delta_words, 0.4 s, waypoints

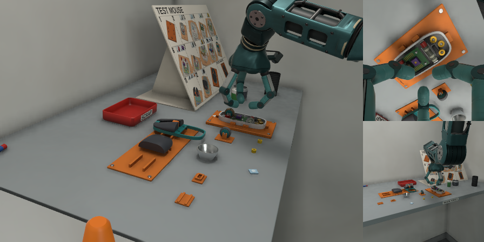R 172 253 747, 0 100 0, 2 0 -100, 30, tips 0 -23 137, 20 12 137, -21 12 136. Base. Camera 307, 3 38 93, 100 -8 0

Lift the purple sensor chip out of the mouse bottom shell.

R down 15 away 16 ccw 6 open 1t500500500i501501500m500500500 B500500500
